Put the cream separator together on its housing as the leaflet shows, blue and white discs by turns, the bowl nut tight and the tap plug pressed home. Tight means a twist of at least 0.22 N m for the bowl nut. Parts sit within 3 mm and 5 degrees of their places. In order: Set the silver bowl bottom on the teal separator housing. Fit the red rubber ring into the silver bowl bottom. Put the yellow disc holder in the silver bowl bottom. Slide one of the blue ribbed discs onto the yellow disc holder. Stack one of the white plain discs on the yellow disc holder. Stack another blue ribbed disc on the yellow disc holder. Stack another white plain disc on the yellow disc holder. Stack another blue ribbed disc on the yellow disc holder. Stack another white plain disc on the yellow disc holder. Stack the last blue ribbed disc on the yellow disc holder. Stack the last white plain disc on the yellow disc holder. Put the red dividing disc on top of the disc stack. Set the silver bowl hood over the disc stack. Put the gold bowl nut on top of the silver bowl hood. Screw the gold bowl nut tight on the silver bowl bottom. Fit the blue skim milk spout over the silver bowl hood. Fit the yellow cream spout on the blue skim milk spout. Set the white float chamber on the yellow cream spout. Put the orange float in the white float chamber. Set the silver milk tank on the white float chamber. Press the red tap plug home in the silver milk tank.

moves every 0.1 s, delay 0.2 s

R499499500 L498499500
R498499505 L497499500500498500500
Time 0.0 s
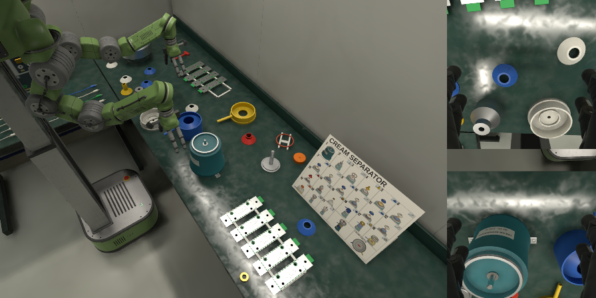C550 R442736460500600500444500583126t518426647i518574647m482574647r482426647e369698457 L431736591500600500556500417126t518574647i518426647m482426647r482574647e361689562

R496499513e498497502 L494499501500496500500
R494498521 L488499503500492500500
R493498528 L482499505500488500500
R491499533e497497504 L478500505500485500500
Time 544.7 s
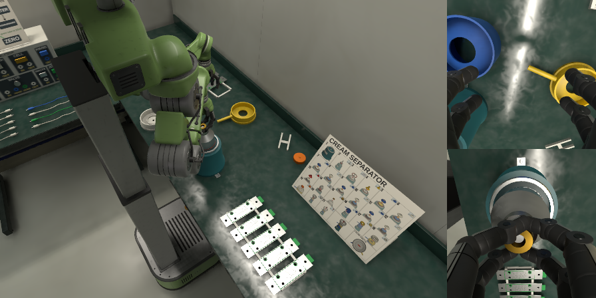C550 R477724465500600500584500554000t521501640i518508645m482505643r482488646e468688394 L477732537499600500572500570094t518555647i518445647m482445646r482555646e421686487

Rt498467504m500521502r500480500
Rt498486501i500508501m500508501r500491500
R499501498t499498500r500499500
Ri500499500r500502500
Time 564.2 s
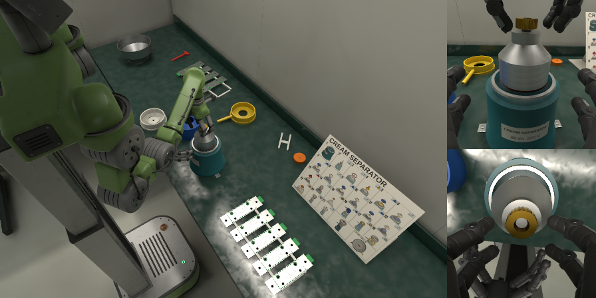C550 R473723462500600500567500426057t519463647i518536647m482536647r482464646e445683394 L456740455589511545545500411123t518570647i518431647m482431646r482569646e349701473

L499499499
hold
L500499499t500497500i500503500m500503500r500496500e501495497
L506500502t500494500i500505500m500505500r500494500
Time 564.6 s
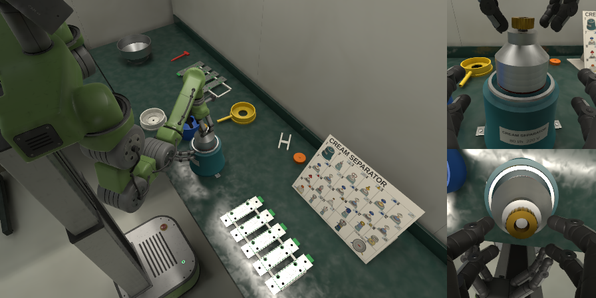C550 R473723462500600500567500426057t519463647i518536647m482536647r482464646e445683394 L457740455589511544544500410123t518570647i518431647m482431646r482569646e348701472

L513501505i500505500m500505500
L517501507i500504500m500504500r500496500
L518500507t500498500r500498500
L519501508t500502500m500502500r500498500
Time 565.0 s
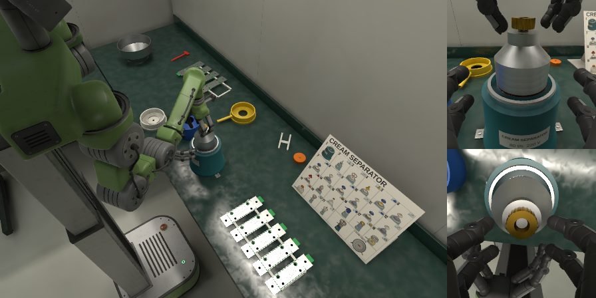C550 R473723462500600500567500426057t519463647i518536647m482536647r482464646e445682393 L460740457589510544544500410113t518564647i518435647m482436647r482564646e347700468

L519501508t500497501i500509502m500509502r500491502
L519501508t500499500i500501500m500501500r500500501
L518501508m500498500r500502500
L516500507m500496499
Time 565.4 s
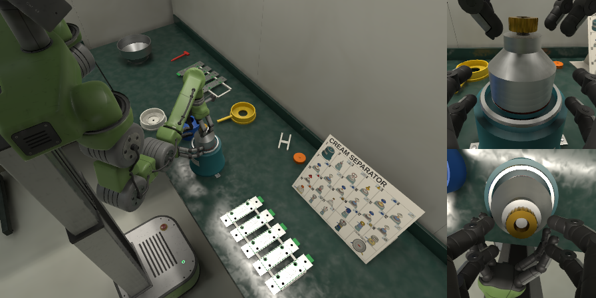C550 R473723462500600500567500426057t519463647i518536647m482536647r482464646e445682393 L468741460589510544544500410108t518564647i518439647m482440647r482560647e347702459

L513500505
L507500503
L502500501i500499500
hold
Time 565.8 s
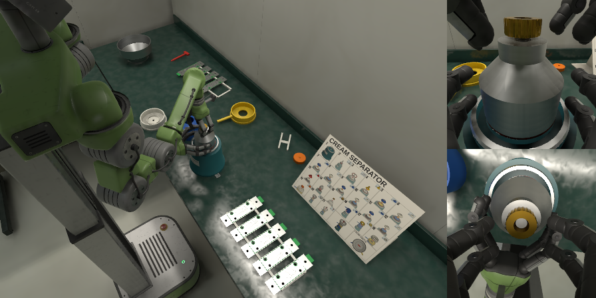C550 R473723462500600500567500426057t519463647i518536647m482536647r482464646e445682393 L475741464589510544544500410107t518562647i518439647m482438647r482562647e350705454

hold
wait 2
L500499498
L500499497
hold
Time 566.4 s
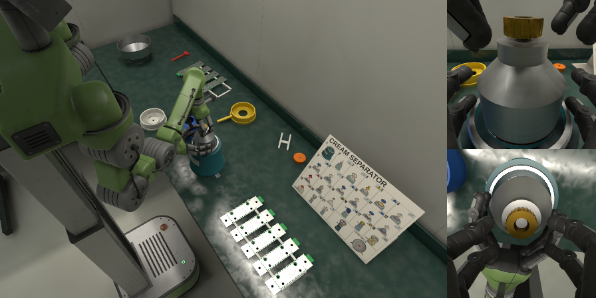C550 R473723462500600500567500426057t519463647i518536647m482536647r482464646e445682393 L475741464589511544544500410108t518562647i518438647m482438647r482562647e351705453

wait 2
Lt500494500i500505500m500505500r500495500
Lt500489500i500511500m500511500r500490500
Lt500489500i500511500m500512500r500489500
Lt500493500i500511500m500512500r500489500
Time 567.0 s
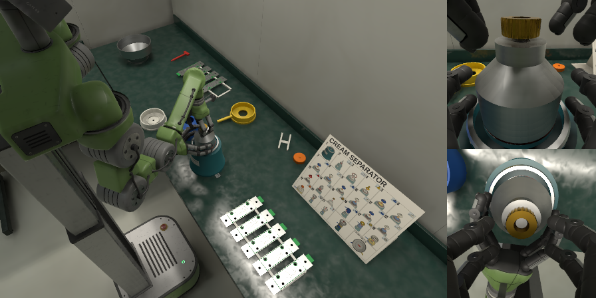C550 R473723462500600500567500426057t519463647i518536647m482536647r482464646e445682393 L475741464589511544544500410106t518561647i518439647m482439647r482561647e351705453

Lt500496500i500499500m500499500r500489497
Lt500503500i500507500m500507500r500494500
Lt500491500i500525499m500526499r500477499
Lt500478499i500543494m500543494r500462495
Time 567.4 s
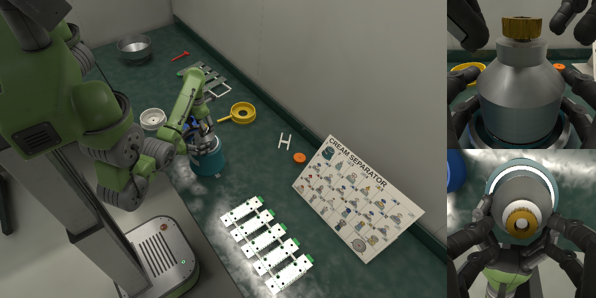C550 R473723462500600500567500426057t519463647i518536647m482536647r482464646e445682393 L475741464589511544544500410088t518551647i518447647m482447646r482551646e351705453

Lt500474497i500545491m500546490r500456491
Lm500544491r500455491
Li500542491
Lm500544490
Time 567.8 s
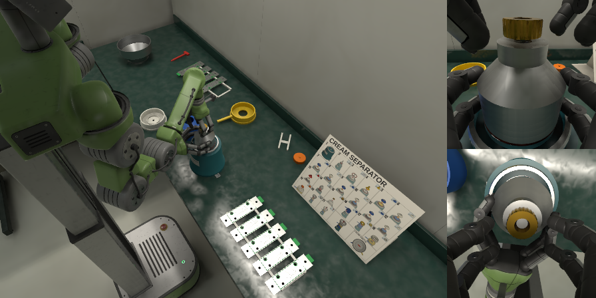C550 R473723462500600500567500426057t519463647i518536647m482536647r482464646e445682393 L475741464589510544544500410081t519549647i518452647m482451647r482549646e351705453

Lt499477498
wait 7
L499501498
hold
L499502498
hold
hold
Rt500505500i500495500m500495500r500505500 L499503498
R500499498 L499504498
Rt500505500i500495500m500495500r500505500
R500500498t500505500i500495500m500495500r500505500 L499504498
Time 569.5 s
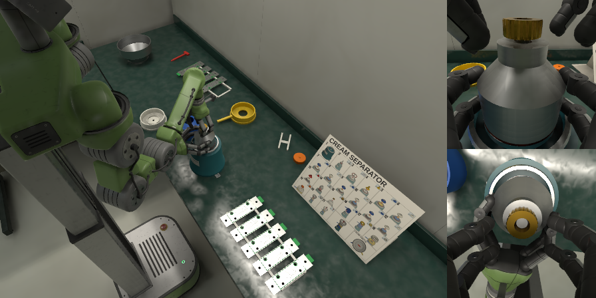C550 R473723462500600500567500426055t519465647i518535647m482535647r482465646e445682393 L475741464589510544544500410080t520548647i518452647m482451647r482549646e351705453

Rt500505500i500495500m500495500r500505500
Rt500505500i500495500m500495500r500505500 Lt499477494i500540484m500549482r500452481
Rt500505500i500495500m500495500r500505500 Li500536485r500451481
Rt500505500i500495500m500495500r500505500 Li500533485m500548481r500452480
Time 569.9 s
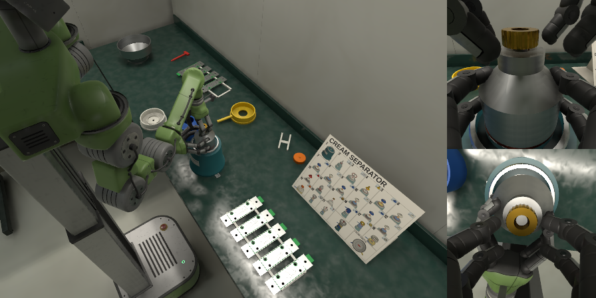C550 R472723461500600500567500426042t519471647i518529647m482528647r482472646e445682393 L475739464589508544544501410054t520535647i518465646m482453646r482547647e351705453

Rt500505500i500494500m500495500r500505500 Li500529486m500547481r500454480
Rt500505500i500494500m500495500r500505500 Lt498488497i500526488m500544484r500457481
Rt500505500i500494499m500495500r500505500 Lt498490498i500522491m500541487r500459483
Rt500506500i500493499m500495500r500505500 Lt498490498i500519493m500537490r500462487
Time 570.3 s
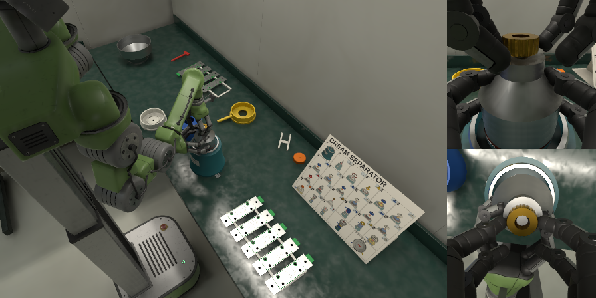C550 R473723461500600500567500426031t519477647i518525647m482523647r482477646e445682393 L476738464589508544544500410044t521529644i518470640m482453641r482547644e351705453

Rt500506500i500493499m500495500r500505500 L501516499t498492499i500516495m500533493r500466490
Rt500507499m500495500r500505500 Lt498492498i500513498m500527499r500470495
Rt500507499i500493499m500495500r500505500 L507514501499500502500t498495498i500507500m500520502r500475497
Rt500507499i500493499m500495500r500505500 Li500509497m500520499r500479495
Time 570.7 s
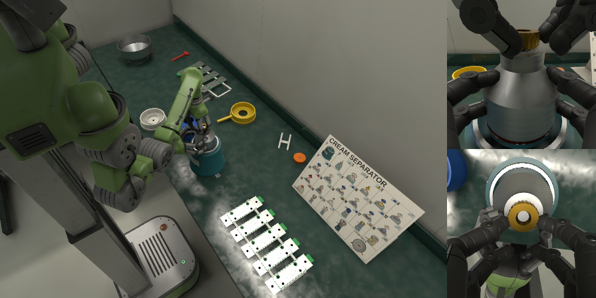C550 R472722461501600500567500426026t519481647i518523647m482517647r482483646e445682393 L473739463589508544544500410044t521533646i518472636m482460634r482544639e350704454

Rt500501499i500498499m500495500r500505500 Lt498496497i500510494m500521494r500481491
Rm500495500r500505500 Lt498498497i500507495m500517495r500486493
Rm500495500r500505500 Lt498499498i500505497m500515497r500488495
Ri500499500m500495500r500505500 Lt499497497i500507497m500515496r500488496
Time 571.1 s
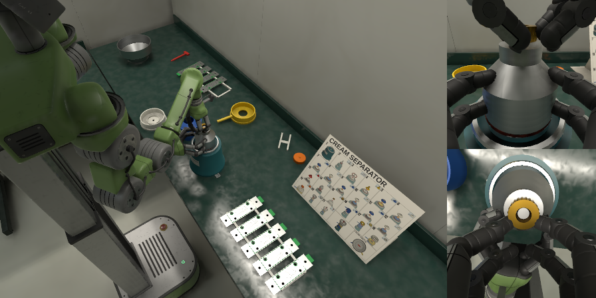C550 R472722461500600500567500426019t518485647i518521647m482511647r482489647e445682393 L473740462589508544544500410052t520535644i518467636m482458635r482539637e351705454

Rt500505498i500492498m500493497r500507497 Lm500516496
R504501501500501500500t500515494i500478492m500480489r500519489 Li500507498m500515497r500489497
R503501501500504500500t500525488i500465482m500469478r500531479 Lt499496498i500506499m500513498r500490498
R503501501500509500500t500528485i500462478m500465474r500534475 Lt499497499i500505500r500491499
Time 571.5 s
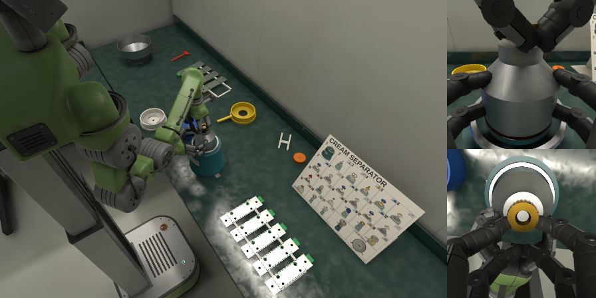C550 R472723461500600500567500426021t518484646i518521647m482507647r482493647e445682393 L474740463589509544544500410059t519540642i518465633m482458632r482538632e351705454

R503501502500514500500i500461478e500497501 Li500504500m500512499r500492499
R503501503500518500500m500466476r500534476 Lt499497500m500511499
R503500504500520501500 Lt499498500r500493499
R503500504500521501500 Li500503500
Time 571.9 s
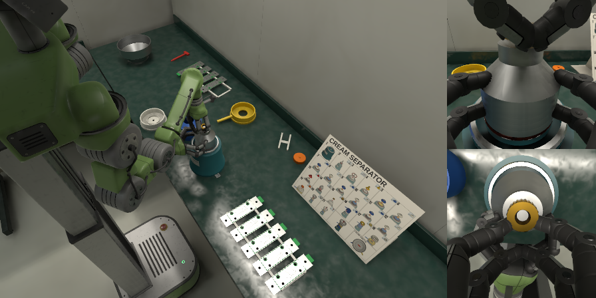C550 R472723461501600500558499419017t517486646i518519646m482505645r482495645e445682393 L474740463589509544544500410060t519540641i518465632m482458632r482538632e351704454

R504501504501521500500e500499502
R504501503501521500500 Lm500510499
R504501503500521500500
R505501503500521501500
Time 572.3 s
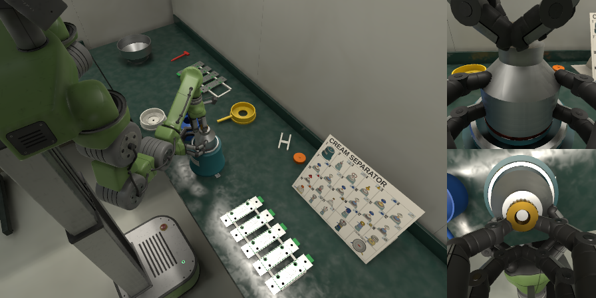C550 R471723463500600499533499406017t517486646i518519646m482505645r482495645e445682395 L474740463589509544544500410061t519541641i518464632m482458632r482539632e351704454

R505500503501521501500
R505500503501521500500e500498501
R505501503500521500500 Le500505498
R505501502500521500500t502527486i499462478
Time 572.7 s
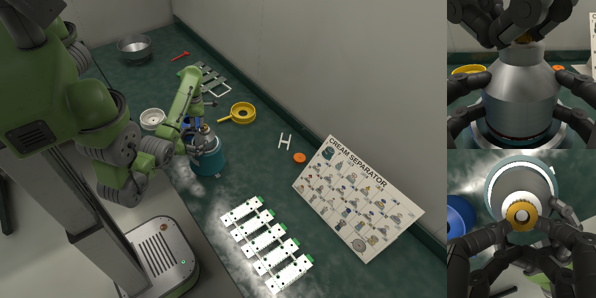C550 R471723464500600500505500400017t517486646i518519646m482505645r482495645e446683396 L474740463589509544544501410061t519541641i518465632m482458632r482539632e351704454

R505501502500521500500i499462478e501501502
R506501502500521500500i498462478
R507501501500521500500i498462478e501498501 Lr500493500
R507501501501521500500i498463478
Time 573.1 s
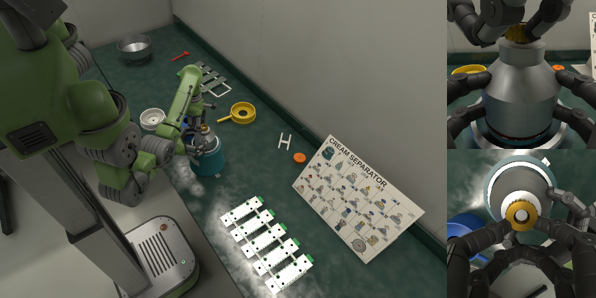C550 R471723466500600499477499403017t517486646i518518646m482505645r482495645e446683397 L474740463589509544544501410061t518542641i518465632m482458632r482539632e351704454

R507501500500522500500i498463478
R506501500500522500500i498463478e501499502 Lt500497499i500502501
R507501500500522500500i498463479 Le500505498
R507501500500521500500t502528485i498463479e501499501 L505508502
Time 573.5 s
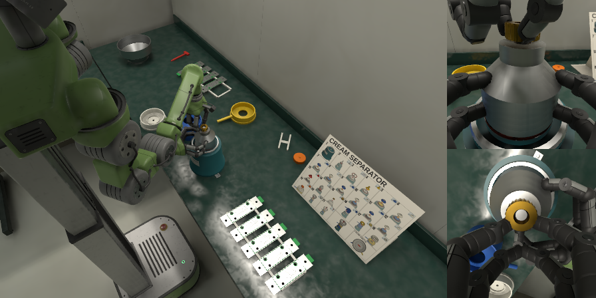C550 R471723467500600500451500413017t517485646i518518646m482505645r482495645e446683398 L474740463589509544544502410061t518542641i518465632m482458632r482539632e351704454

R507501499500521500500i498463479
R507501498500521500500i498463479
R506502497500518500500i498463478
R505502497499513500500i498463478
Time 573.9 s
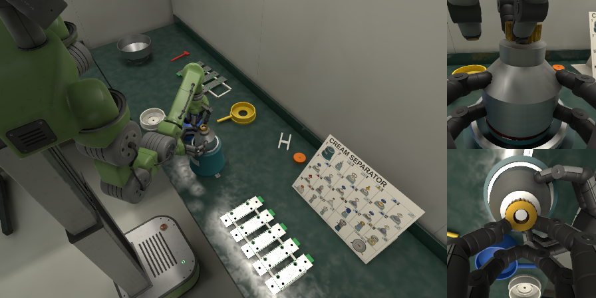C550 R472723469500600500428500430017t518485646i518518646m482505645r482495645e447682399 L474740463590509544544502410061t519542641i518465631m482459632r482539632e351704454

Ri497463479
Ri497463479
Ri497463479
Ri497463478
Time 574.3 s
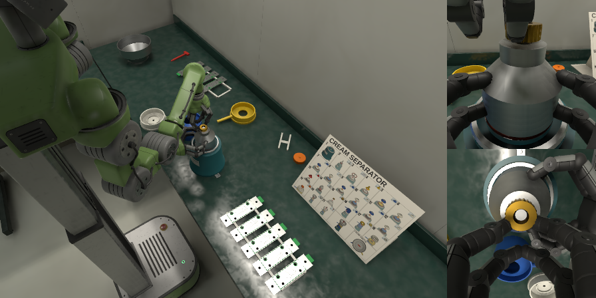C550 R473723469500600500417500444017t518485646i518518646m482505645r482495645e447683400 L474740463590509544544502410061t519542641i518465631m482459632r482539632e351704454

Rt501520491i498473487m500474485r500525485 Lt500497500i500501501m500507500r500495500
Rt500506497i499492497m500492496r500508496 Lt500499500m500502500r500498500
Rt500499500i500501500m500501500r500499500 L506507502t500501501i500500501m500499501r500501501
R504502496i500502500r500499500 Lt500502502i500498503m500498503r500502503
Rt501500499i500503500m500501499r500499499 L505507502t500503503i500497504m500497504r500503504
Rt501501499i500503500m500501500r500499500 Lt500503503i500497505m500496505r500504505
R503502499500501501500t501499499i500506500m500508500r500492500 Lt500503505i500491513m500492512r500510513
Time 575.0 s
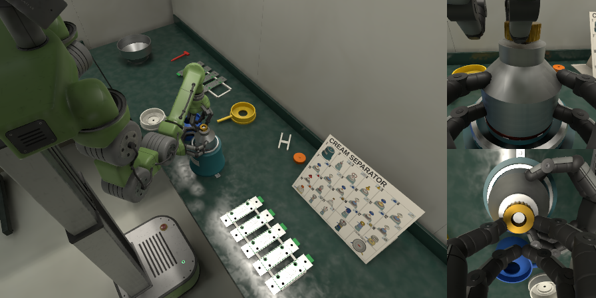C550 R473723468500600500417500444025t517479648i518520647m482507646r482493646e447683400 L474740463589509544544502410064t519544642i518464632m482458633r482539632e351704454

Rt502493499i500512500m500518501r500482501 Lt500506504i500488515m500492514r500512515
Rt502489498i500513500m500521501r500479501 Lt500510502i500478514m500483513r500521514
Rt502491498i500508500m500516501r500484501 Lt500511499i500470508m500476508r500528508
Rt501494498i500502500 Lt500506499i500471503m500481502r500524503
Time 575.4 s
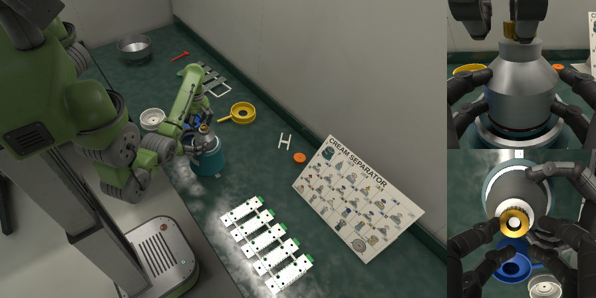C550 R473723468500600500417500445042t518470647i518528647m482518646r482482646e447683400 L472740462589509544544501410071t519550648i518464642m482458643r482539642e350704455

Rt500501500i500498500 Li500492498m500498498r500503498
Rt499505501m500502500 Li500504498m500504498r500496498
Ri500498500r500499500 Lr500495499
Li500504499m500502499r500497499
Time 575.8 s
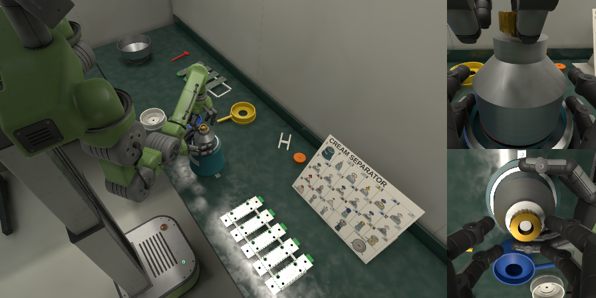C550 R476724469499600499416499445052t519465646i518532647m482530647r482470647e448683400 L477743464589511544544500410106t519558647i518436648m482439648r482561648e352705453

hold
hold
hold
Lr500501500
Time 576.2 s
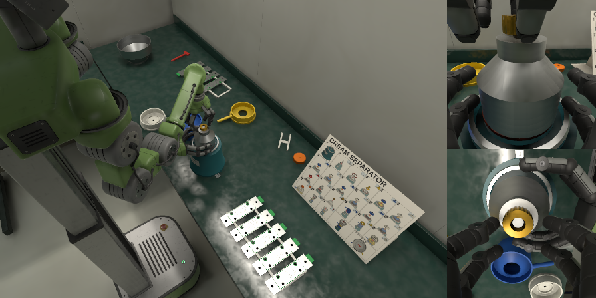C550 R473723468500600500416500445047t518469646i518531647m482531647r482469647e447683400 L475742463589510544544500410100t519558647i518442647m482442647r482557647e351704453

hold
hold
hold
hold
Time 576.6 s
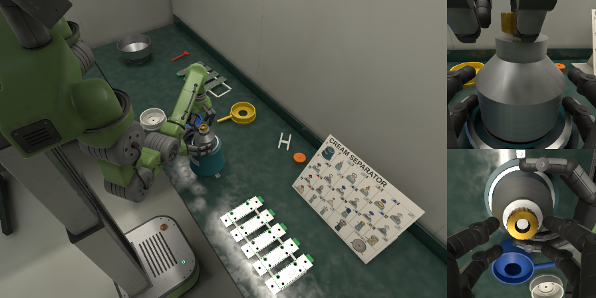C550 R475724469499600500416499445047t518469646i518531647m482531647r482469647e447683400 L476742464589510544544500410100t519558647i518442647m482442646r482558647e351705453

hold
hold
hold
hold
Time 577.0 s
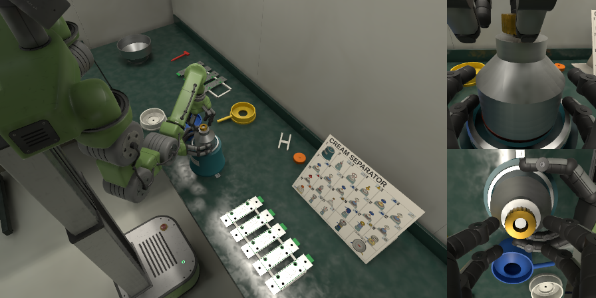C550 R474723468500600500416500445047t518469646i518531647m482531647r482469647e447683400 L475742464589510544544500410100t519558647i518442647m482442646r482558647e351704453

hold
hold
hold
L500500500
L501500501
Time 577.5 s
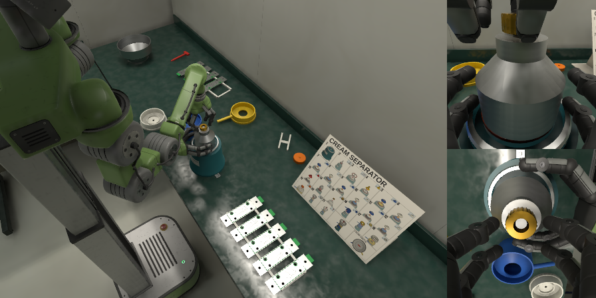C550 R474723468500600500416499445047t518469646i518531647m482531647r482469647e447683400 L475742464589510544544500410100t519558647i518442647m482442646r482558647e351704453

L501500500
hold
hold
hold
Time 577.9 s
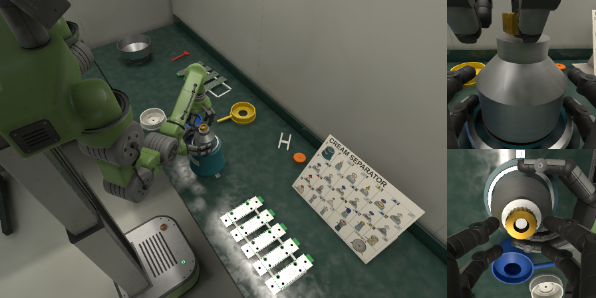C550 R474724468500600500416499445047t518469646i518531647m482531647r482469647e447683400 L476742464589510544544500410100t519558647i518442647m482442646r482558647e352705453

Lt500495500i500505500m500506500r500494500
Lt500489500i500511500m500512500r500489500
Lt500489500i500512500m500513500r500488500
Lt500492500i500501500m500501500r500495500
Lt500499500i500509500m500510500r500491500
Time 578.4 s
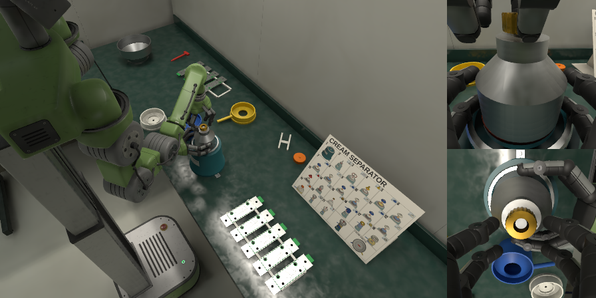C550 R474724468500600500416499445047t518469646i518531647m482531647r482469647e447683400 L476742464589510544544500410088t519551647i518448647m482448646r482552647e352705453

Lt500487500i500527498m500528498r500473498
Lt500475498i500544493m500545493r500458493
Lt500472497i500546491m500547491r500454491
hold
Li500544491m500545490
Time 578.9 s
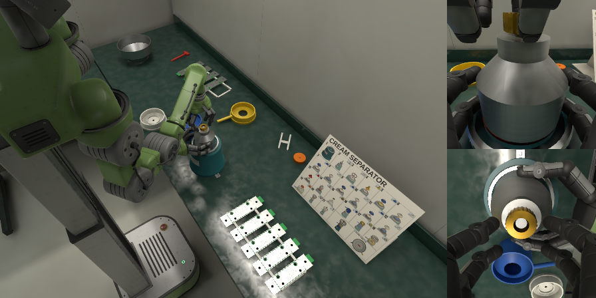C550 R474724469500600500416499445047t518469646i518531647m482531647r482469647e447683400 L476742464589510544544500410084t519550647i518450647m482450646r482550646e352705453

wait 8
L500500498
L500501498
L500502498
L499502498
R500499498
hold
hold
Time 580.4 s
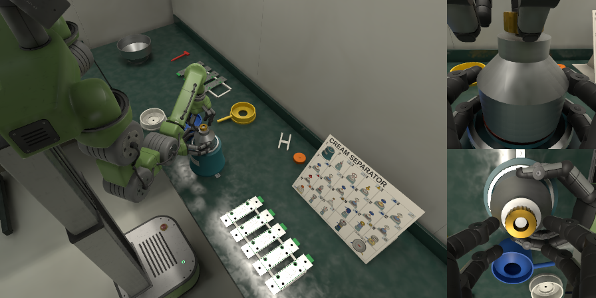C550 R474723469500600500416499445047t518469646i518531647m482531647r482469647e447683400 L476743464589510544544500410081t519548647i518451647m482451646r482548647e352705453

hold
Rt500505500i500495500m500495500r500505500 Lt500476497i500543491m500543491r500458491
hold
Rt500505500i500495500m500494500r500505500 Li500542492m500542492r500459492
Rt500505500i500495500m500494500r500505500
Rt500505500i500495500m500494500r500505500 Lt499477497i500541492m500541492
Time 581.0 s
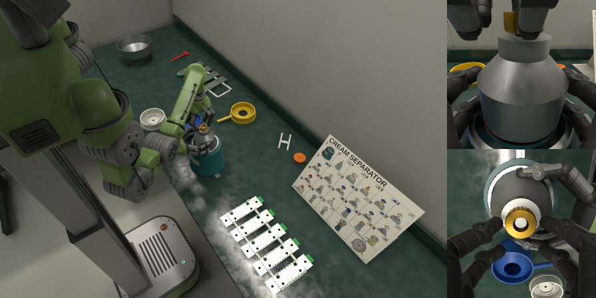C550 R474723468500600500416499445038t518473646i518527647m482527647r482473647e447683400 L476743464589510544544500410081t519548647i518451647m482451646r482548646e352705453

Rt500505500i500495500m500494500r500505500
Rt500499500i500498500m500494500r500505500
Ri500500499m500494500r500505500 Lt500478498i500540493r500460493
Rm500494500r500505500
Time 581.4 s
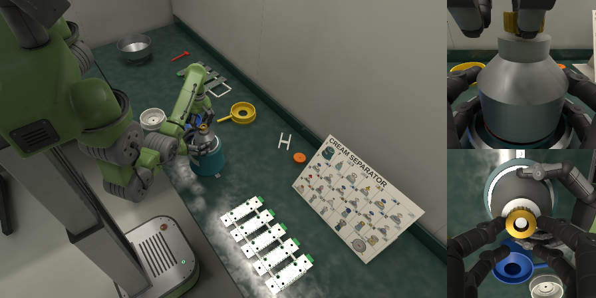C550 R474723469500600500416500445031t518477647i518524647m482520647r482479647e447683400 L476743464589510544544500410081t518548647i518451647m482451646r482548647e352705453

Rm500494500r500505500 Lr500461493
Rm500494500r500505500 Lm500540493
Ri500501501m500494500r500505500
Rm500494500r500505500
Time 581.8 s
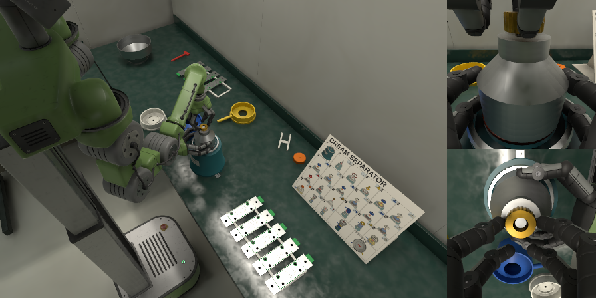C550 R474723468500600500416499445033t518475647i518524646m482513647r482485647e447683400 L476743464589510544544500410081t519548647i518451647m482451646r482548647e352705453

Rm500494500r500505500
Rr500505500
Rr500505500
Rt500505499i500492498m500492497r500507497
